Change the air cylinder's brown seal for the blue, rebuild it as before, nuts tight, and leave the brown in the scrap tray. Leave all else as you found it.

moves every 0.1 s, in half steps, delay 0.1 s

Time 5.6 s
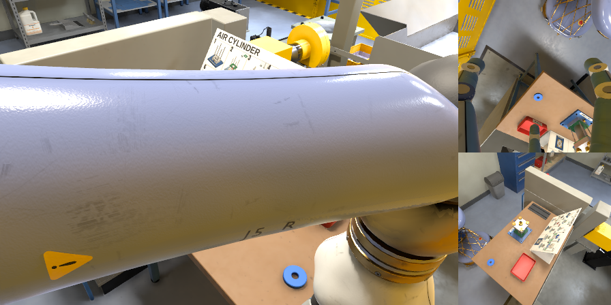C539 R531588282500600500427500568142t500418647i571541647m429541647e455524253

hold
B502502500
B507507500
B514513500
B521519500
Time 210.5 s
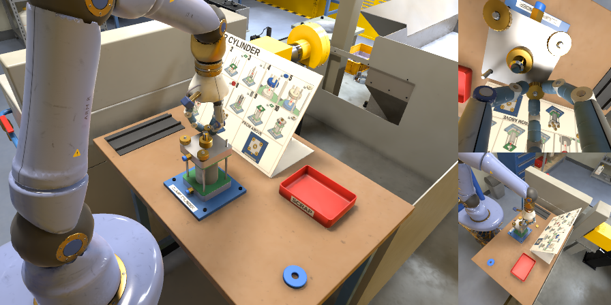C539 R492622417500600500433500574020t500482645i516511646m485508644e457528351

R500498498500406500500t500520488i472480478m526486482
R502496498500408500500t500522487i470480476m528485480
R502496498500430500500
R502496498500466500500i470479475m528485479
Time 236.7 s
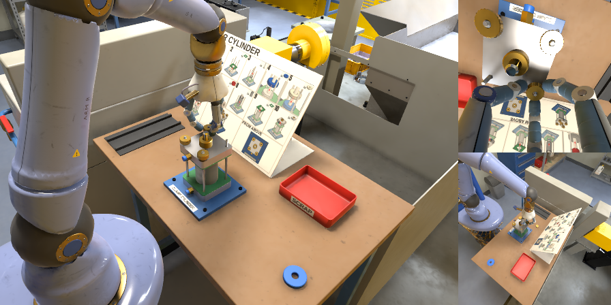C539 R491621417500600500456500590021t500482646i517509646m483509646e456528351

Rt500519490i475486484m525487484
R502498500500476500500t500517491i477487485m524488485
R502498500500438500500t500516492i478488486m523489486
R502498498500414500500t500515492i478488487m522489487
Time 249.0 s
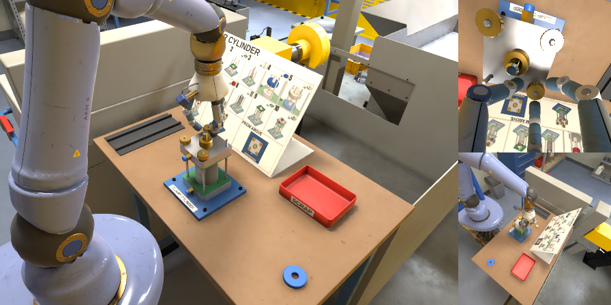C539 R492621417500600500457500590035t500474647i522513647m478513647e456528351

Rt500505500
Rt500503500i498499500m502499500
Rt500508497i490494495m510494495
Rt500516492i479488488m521488488
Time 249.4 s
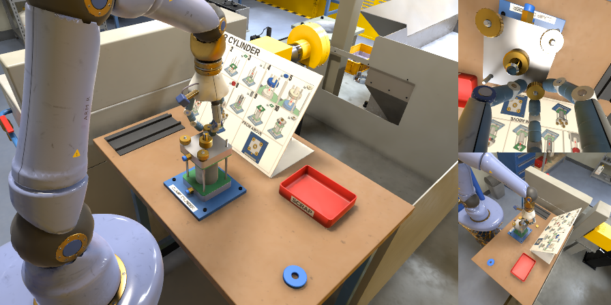C539 R492621417500600500457500590024t500480646i518510646m483510646e456528351

R500500500500498500500t500520489i474485483m526485483
R500498500500468500500t500517491i477487486m522487486
R500496500500432500500m522487486
R500498500500412500500i478486486
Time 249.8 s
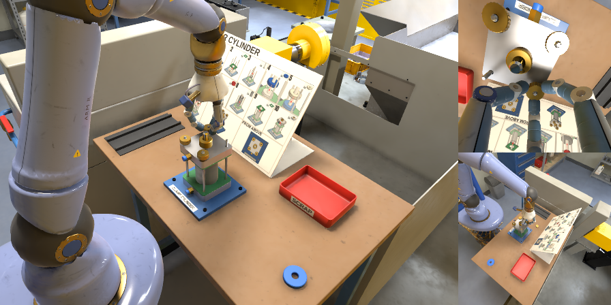C539 R491621417500600500435500576020t500482645i515511646m484507646e457528351

R502498498500406500500m523490486
R502498498500408500500i480484486
R500498498500412500500
R500498498500442500500t500516492i481482486m524491486
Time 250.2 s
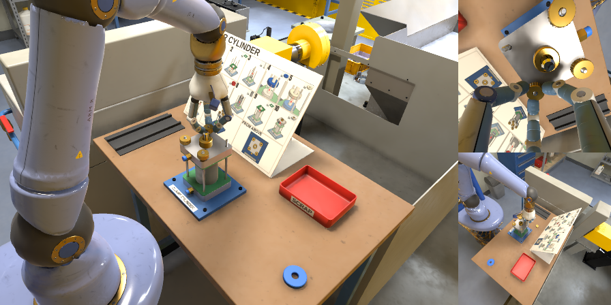C539 R492621417500600500401500517020t500483645i515512646m484507646e458528350

R502498498500478500500
hold
hold
Rt500510496i488489493m515495493
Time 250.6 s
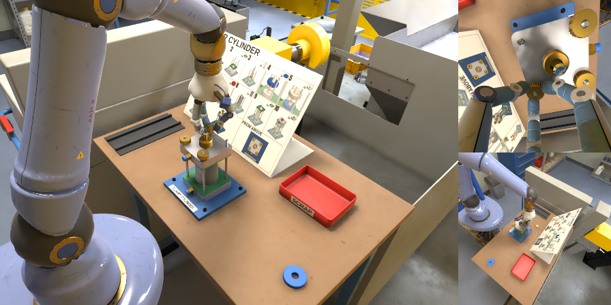C539 R492621418500600500400500507021t500482645i516512646m483508646e459528350

Rt500502499i498498499m503499499
Rt500499500i501500500m499500500
Rt500499500i501500500m499500500
Rt500498500i501500500m499501500
Rt500497499i502500499m499501499
Rt500497500i503501499m498501499
hold
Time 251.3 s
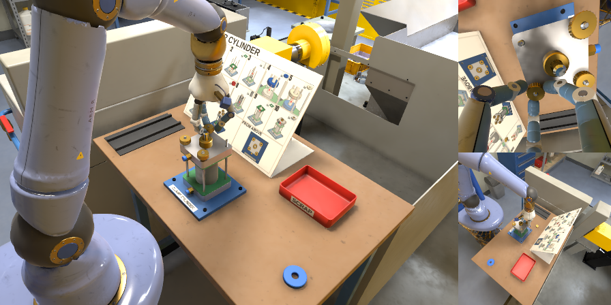C539 R492621417500600500400500507027t500479645i518513646m480510646e459528350

hold
Rt500499500m498502500
R498498500500514500500t500498501i502500501m498502501
R498498500500548500500t500497501m499502501
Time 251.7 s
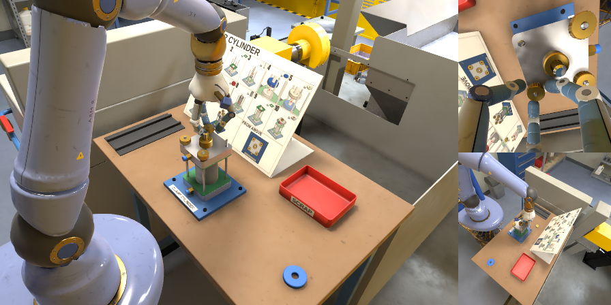C539 R492621417500600500401500511032t500477646i520514645m478511646e458528350

R500500500500580500500m499502501
R500500500500592500500
R500500500500594500500i501500500
R500500500500592500500t500499500
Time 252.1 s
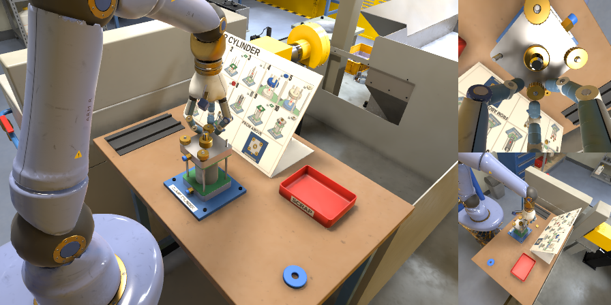C539 R492621417500600500428500570035t500475646i522513646m478513647e457528350

R500500500500574500500
R500498500500538500500
R500498500500512500500
hold
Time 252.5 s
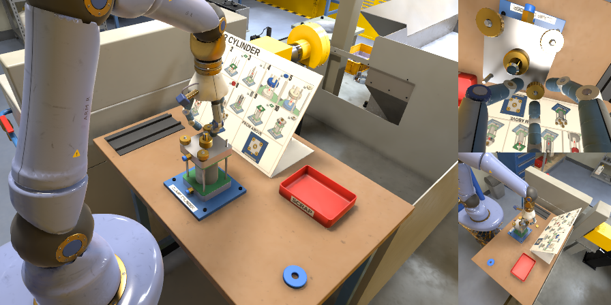C539 R492621417500600500457500590036t500474646i522514646m478513647e456528351

hold
Rt500504500i497498500m504498500
hold
Rt500504500i497497500m505497500
Rt500504500i497497500
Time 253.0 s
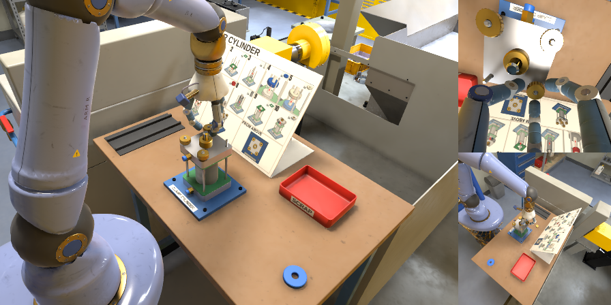C539 R492621417500600500457500590030t500477646i520512646m481511647e456528351

Rt500502499i498498499m503498498
Rt500512495i484491492m516491491
Rt500521489i472484482m527484481
Rt500520489i473485482m527485482
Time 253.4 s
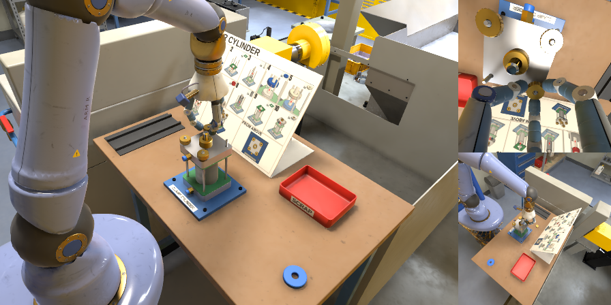C539 R492621417500600500457500590021t500482645i518509646m485509645e456528351

R500498498500486500500t500516492i477488486m523488486
R500498498500450500500t500515493i478489487m521489487
R500498498500420500500t500514493i479489487
R500498500500406500500t500515492i477487486m524488485
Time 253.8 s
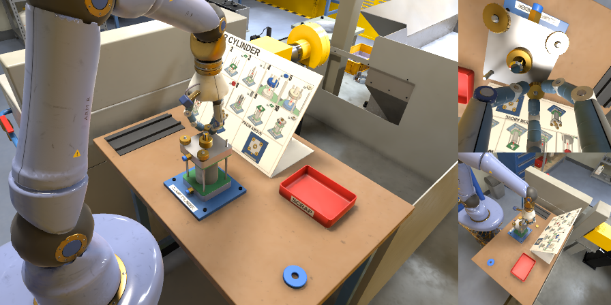C539 R492621417500600500435500576020t500483645i517510645m484508645e457528350

R500498500500406500500t500517491i476485484m526488483
R500498498500410500500t500518490i474485483m527487482
R498500498500424500500i475485483
R498500498500460500500t500517491i476486484m526488484
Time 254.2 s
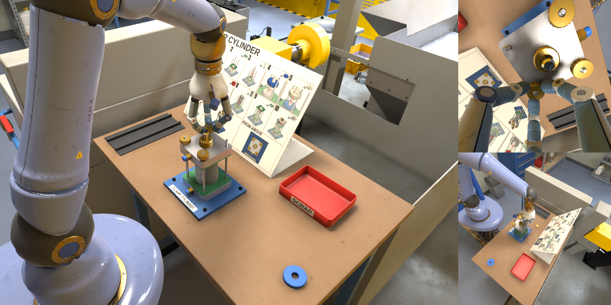C539 R492621417500600500402500518019t500483645i516510645m484507645e458528350

R500498498500490500500m526489484
hold
R500500498500500500500t500516491i477486485m526490484
Ri478486486m525490485
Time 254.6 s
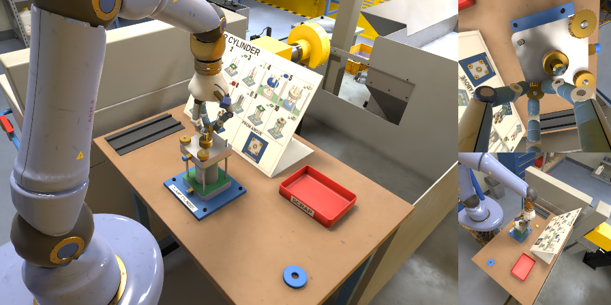C539 R492621417500600500400500507020t500483645i516510645m484508645e458528350

Ri478487486
Rt500510496i486492493m516493492
Rt500502499i497499499m503499499
Rt500499500i501500500m499500500
Rt500499500i501501500m499500500
Rt500498500i501501500m499501500
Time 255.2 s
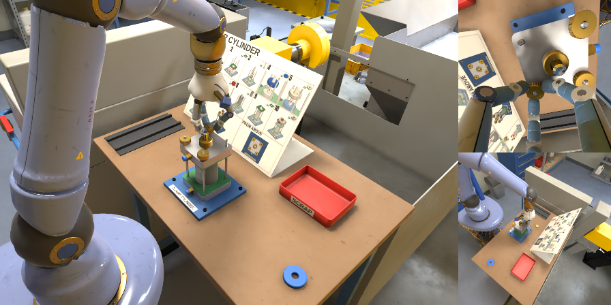C539 R492621417500600500400500507025t500481645i518511646m481509646e458528350

Rt500498500i502501500m499501500
Rt500497499m498501499
Rt500498500m499501499
Rt500499500
Rt500498501i501501500m498502501
R500498500500514500500t500497501i502501500m498502501
R500500500500550500500t500497501m498502501
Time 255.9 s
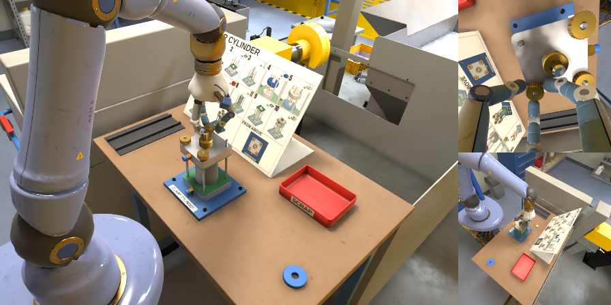C539 R492621417500600500400500508030t500477645i520512646m479511646e458528350

R500500500500580500500i502501501
R500500500500592500500
R500498500500594500500t500499500
R500498500500592500500
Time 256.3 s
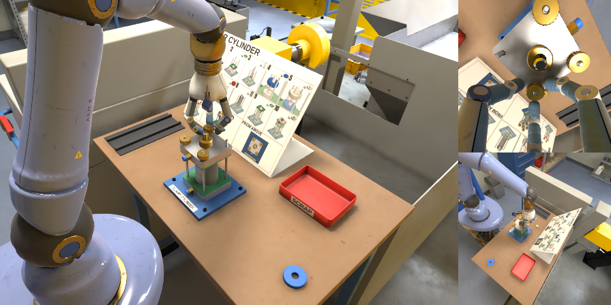C539 R492621417500600500422500563034t500475646i522513647m478512646e457528350

R500500500500574500500
R500500500500540500500
hold
hold
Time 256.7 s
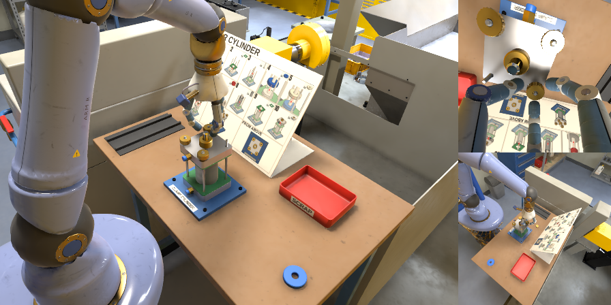C539 R491621417500600500457500590035t500474646i522513647m478512646e456528351

Rt500501501i498499500m501500501
Rt500504501i495497500m504498501
Rm504498500
Ri498499499
Rt500508497i490494496m510494496
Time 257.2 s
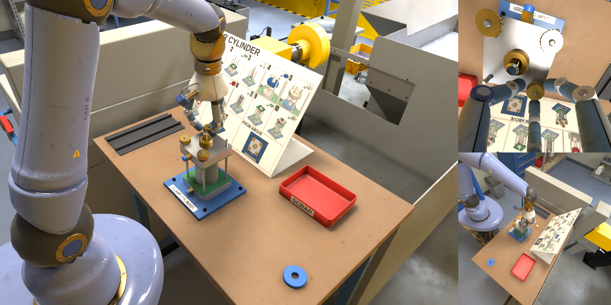C539 R491621417500600500457500590028t500478647i518511647m481511647e456528351

Rt500517492i480488489m521488489
R500500500500498500500t500520489i475485484m525486484
R502498500500468500500t500516492i478488487m522488487
R502498500500432500500t500515493i480489488m520488488
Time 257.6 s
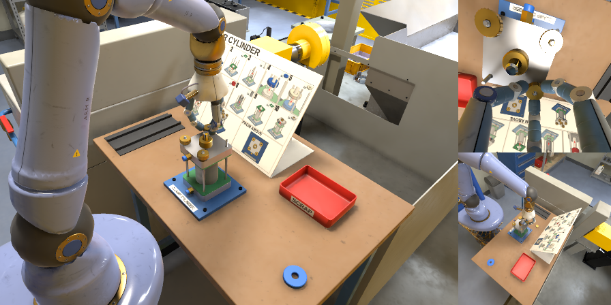C539 R491621417500600500453500588020t500482645i516509646m484509646e456528351

R502498500500412500500t500514493
R502498498500406500500i481489489m519489488
R500500498500406500500t500513494i482489490m519490489
R500500498500412500500
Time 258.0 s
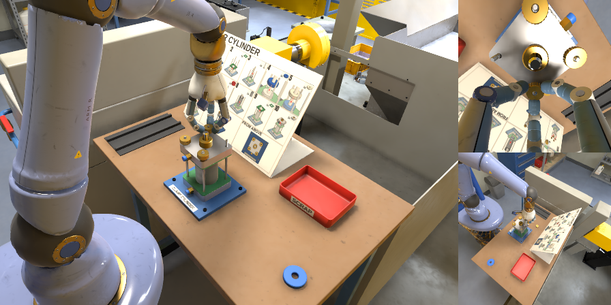C539 R492621417500600500409500541021t500482645i515510646m484509646e458528350

R500500498500442500500
R500500498500478500500i484488490m519490489
hold
hold
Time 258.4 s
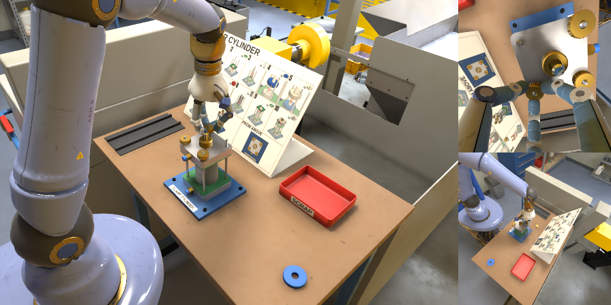C539 R492621417500600500400500507021t500482646i515510646m483509646e458528349

Rt500508497i490493495m512494495
Rt500501499i498499499m502499499
Rt500499500i500501500m499500500
Rt500499500i501501500m499500500
R500500500t500498500i502501500m499501500
Rt500497500i502501500m499501500
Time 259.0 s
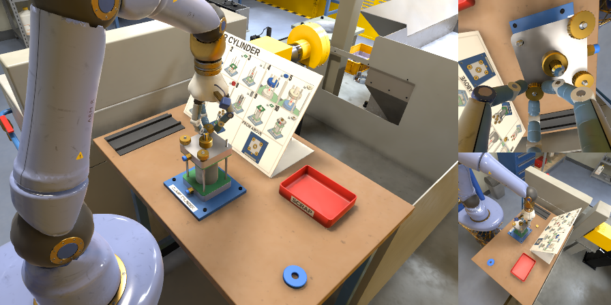C539 R492621417500600500400500507026t500479646i517511646m481510647e458528349

Rt500496500i503501500m497502499
Rt500498500m498501499
Rt500499500i503501500m498501500
Rt500499500i503501500m499501500
R500500500500514500500t500498500
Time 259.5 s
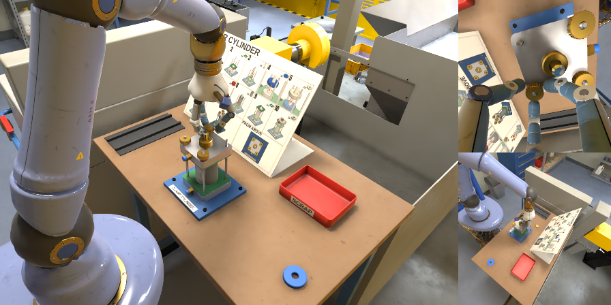C539 R492621417500600500400500507032t500476646i520512646m479512646e458528350

R500498500500550500500t500498501
R500498500500580500500m499501501
R500498500500592500500
R500500500500594500500
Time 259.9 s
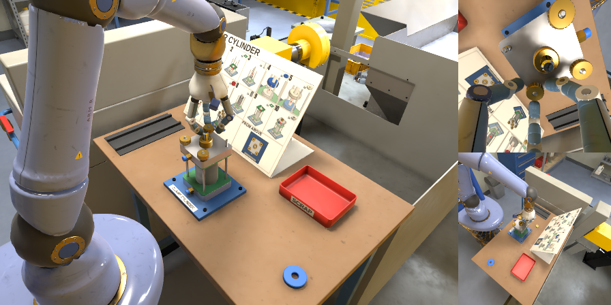C539 R491621417500600500412500548035t500474647i522513646m478513647e457528350

R500500500500590500500
R500500500500574500500
R500500500500540500500
hold
